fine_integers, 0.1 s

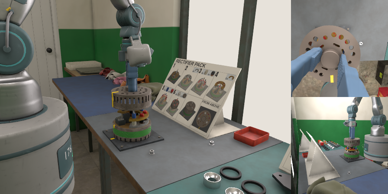R 368 184 202, 1 -4 -100, 9 -99 4, 43. Camera 328 -632 399, 10 96 -27, 99 -11 0
36850,18399,20171,30979,1452,178,4328

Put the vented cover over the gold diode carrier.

36852,18500,20052,30995,1440,159,3361
